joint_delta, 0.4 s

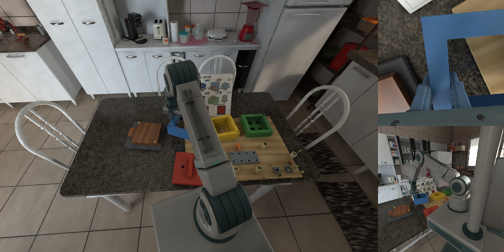R joints -2 55 -3 85 4 40 36, 646 3 98, 0 0 -100, -63 -78 0, 22. Torso joints 592. Base. Camera -4 125 838, 60 -21 -77, -33 -95 0

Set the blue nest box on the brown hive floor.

R487480537520447508391478 B500500500
